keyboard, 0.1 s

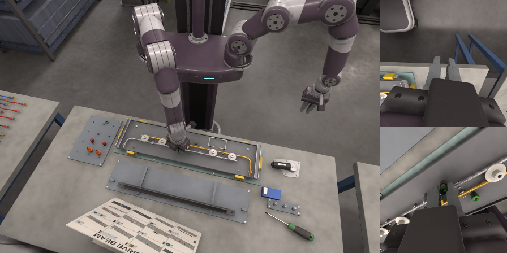R -73 948 423, -1 100 1, -81 -1 59, 17. L 521 853 581, -1 100 0, 92 1 -39, 16. Base. Camera 1015, -2 87 50, 100 2 0

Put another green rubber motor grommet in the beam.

R> d1 f2 x1 L> x1
